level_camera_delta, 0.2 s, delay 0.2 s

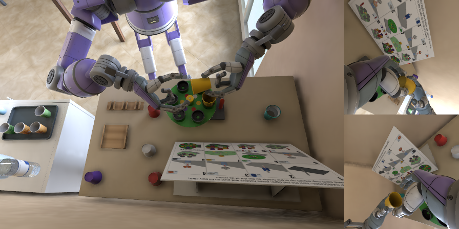R -33 470 262, 98 0 21, 17 64 -75, 65, tips 15 7 124, 24 86 125, 6 87 125, -10 40 66. L 42 467 276, -98 3 -19, -15 -77 63, 31, tips 14 -22 124, 23 -68 126, 6 -68 125, -10 -40 63. Camera 721, -12 92 37, 99 13 0

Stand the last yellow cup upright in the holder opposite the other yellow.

R501500500500500500499t500500500i499500500m500499499r500500500 L496504502499498503496t500498500i501501499m500501500r500500500
